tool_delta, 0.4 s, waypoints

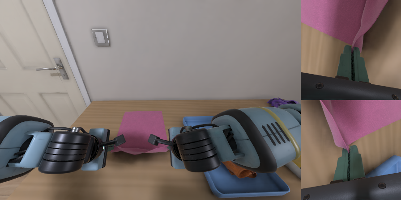R 81 371 244, -8 82 57, -1 -57 82, 1. L -159 371 241, 6 82 57, 2 57 -82, 2. Base. Head 0 32. Camera 1194, 0 53 85, 100 0 0

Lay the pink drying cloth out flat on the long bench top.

R500454510505500500500 L499544511494500500499 B500500500
